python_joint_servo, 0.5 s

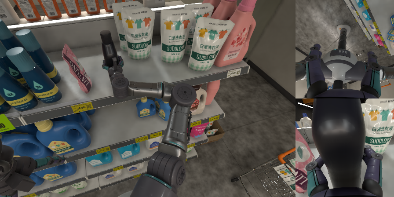R joints 153 80 35 111 13 69 -4, 401 -460 586, 73 -68 0, -68 -73 0, 49, tips 0 -33 96, 8 28 97, -8 28 97. L joints 146 4 88 68 144 110 -16, 226 -16 649, 0 0 -100, 0 -100 0, 83, tips 0 50 96, 8 -49 97, -8 -49 97. Torso joints 764. Camera 17 -69 977, 30 -55 -78, -88 -47 0
right.servo_j([2.675, 1.388, 0.603, 1.930, 0.219, 1.205, -0.067])
right.gripper.move(0.049)
right.move_thumb(0.000, -0.033, 0.096)
right.move_index(0.008, 0.028, 0.097)
right.move_middle(-0.008, 0.028, 0.097)
left.servo_j([2.552, 0.062, 1.543, 1.183, 2.506, 1.926, -0.284])
left.gripper.move(0.083)
left.move_thumb(0.000, 0.050, 0.096)
left.move_index(0.008, -0.049, 0.097)
left.move_middle(-0.008, -0.049, 0.097)
torso.move(0.764)

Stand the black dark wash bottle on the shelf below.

right.servo_j([2.748, 1.445, 0.626, 2.191, 0.245, 1.425, -0.121])
right.gripper.move(0.034)
right.move_thumb(0.000, 0.002, 0.085)
right.move_index(0.008, -0.003, 0.086)
right.move_middle(-0.008, -0.004, 0.086)
left.servo_j([2.553, 0.066, 1.544, 1.189, 2.507, 1.924, -0.282])
